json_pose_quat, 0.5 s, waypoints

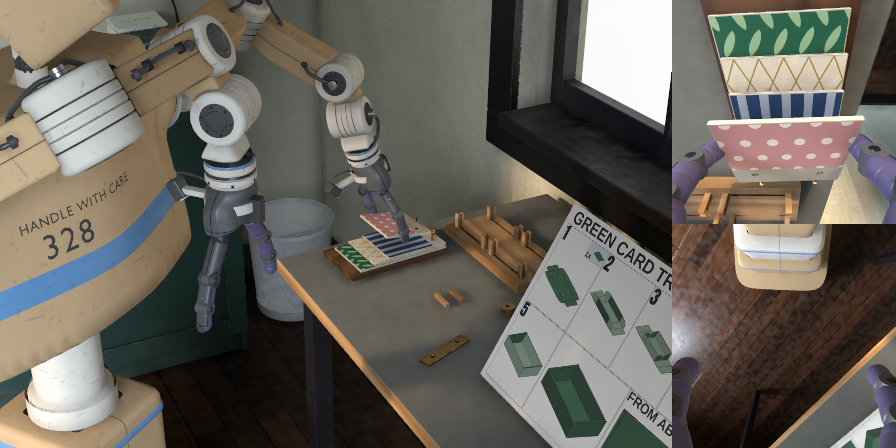R 283 22 313, 0 0 -100, 0 100 0, 126, tips 0 -74 146, 0 74 147. L 165 683 67, 18 26 -95, -83 56 -1, 94, tips 0 57 146, 0 -53 147. Base. Camera 951 -944 1015, -43 78 -46, 88 47 -2
{"right": {"position": [0.283, 0.022, 0.313], "rotation": [0.001, 0.000, -1.000, 0.001], "gripper": 0.126, "thumb": [0.000, -0.074, 0.146], "index": [0.000, 0.074, 0.147]}, "left": {"position": [0.165, 0.683, 0.067], "rotation": [0.145, -0.466, 0.870, 0.071], "gripper": 0.094, "thumb": [0.000, 0.057, 0.146], "index": [0.000, -0.053, 0.147]}, "base": [0.000, 0.000, 0.000]}

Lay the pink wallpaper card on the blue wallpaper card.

{"left": {"position": [0.185, 0.714, 0.057], "rotation": [0.196, -0.460, 0.860, 0.101], "gripper": 0.079, "thumb": [0.000, 0.036, 0.146], "index": [0.000, -0.021, 0.144]}, "base": [0.000, 0.000, -0.001]}
